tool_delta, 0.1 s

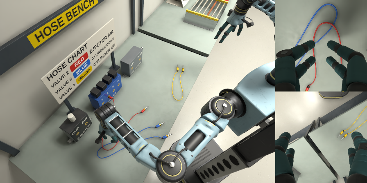R 503 598 792, 0 100 0, -87 0 -48, 112, tips 19 -66 131, 19 66 131, -19 66 131, -19 -66 131. L -127 819 295, -3 100 -6, -89 0 45, 22, tips 19 19 131, 19 -19 131, -19 -19 131, -19 19 131. Base. Camera 913, 1 82 57, 100 -1 0

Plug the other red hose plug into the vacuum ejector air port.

R500500500500500500500 L540484509497502540500t500500500i500500500m500500500r500501500
